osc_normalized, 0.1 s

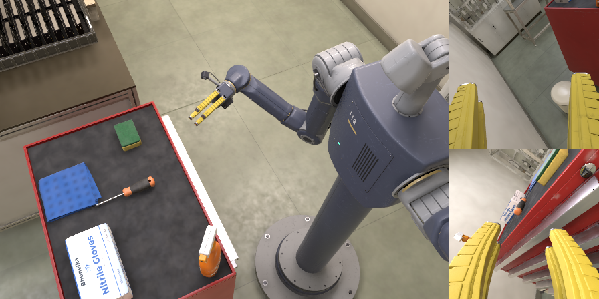R 409 -422 979, 87 49 1, 22 -37 -90, 64. L 258 581 1205, 89 -24 -39, -41 -80 -43, 110. Camera 630 376 2095, -20 -49 -85, -93 36 1

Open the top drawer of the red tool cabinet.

[0.020, -0.014, -0.091, 0.135, 0.092, -0.088, -0.16, 0.000, 0.000, 0.000, 0.000, 0.000, 0.000, -1.00]
